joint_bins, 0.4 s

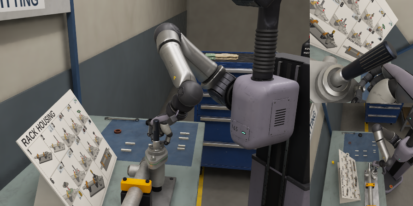R joints 137 20 60 123 -75 -93 149, 384 -55 138, 0 0 -100, 46 -89 0, 0, tips 14 30 90, 16 46 91, 6 37 55, -8 34 49. Torso joints 735. Base. Camera 782 759 572, -41 -86 -31, -90 43 -1

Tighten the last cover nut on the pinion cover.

127 125 127 123 134 125 135 0 128 122 129 127 134 129 127 127 130 128 127 130 128 128 128 128
